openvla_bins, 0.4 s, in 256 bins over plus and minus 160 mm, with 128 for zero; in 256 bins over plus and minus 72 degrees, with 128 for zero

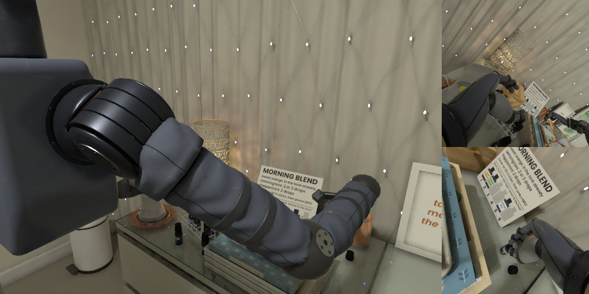R 331 260 819, 1 96 29, -2 -29 96, 5, tips 15 37 124, 24 55 126, 6 59 126, -9 40 59, -21 41 54. L -196 118 892, 99 9 -14, -16 29 -94, 50, tips 15 -15 125, 24 -79 126, 6 -79 126, -10 -40 66, -21 -39 60. Base. Camera 545, -1 -96 -28

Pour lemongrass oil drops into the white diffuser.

128 122 126 128 128 128 0 128 128 128 128 129 128 128 128 128 127 129 128 128 129 127 128 128 128 128 128 128 133 128 128 128 128 128 128 128 128 128 128 128 128 128 128 128 128 128 128
